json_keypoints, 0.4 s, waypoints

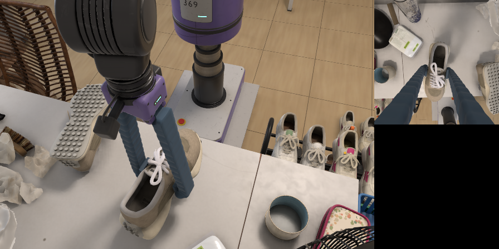R 799 151 105, 0 0 -100, -14 -99 0, 80. Camera 1029 338 695, -52 -25 -81, -34 94 -7
{"arm": {"points": [799.4, 151.2, 225.1, 806.2, 200.1, 104.8, 791.9, 101.3, 105.3]}}

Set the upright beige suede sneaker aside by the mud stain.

{"arm": {"points": [785.5, 197.6, 225.4, 797.3, 242.2, 105.3, 773.0, 152.5, 105.5]}}
